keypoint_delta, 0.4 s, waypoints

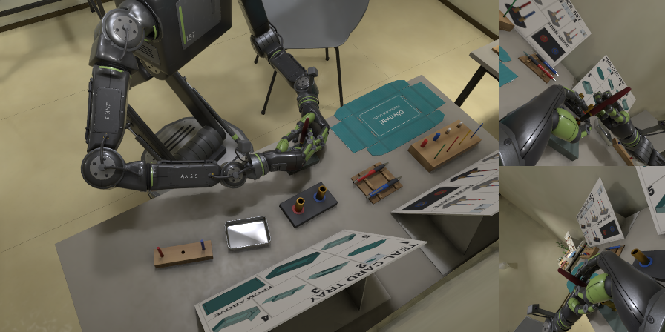R 163 767 600, 48 0 88, 88 -1 -48, 9, tips 15 35 124, 24 59 125, 6 59 126, -10 42 56, -22 42 51. L 168 823 611, -60 0 -80, -80 0 60, 24, tips 15 -27 124, 24 -66 125, 6 -67 125, -9 -40 66, -21 -39 59. Base. Camera 1640, 2 84 54, 100 -3 0

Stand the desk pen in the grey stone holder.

R500500500508500496492500505t501511496i499494498m500494497r500500500l500500500 L499500499507499494494499504t500496500i500505500m500505500r500500500l500500500 B500500500
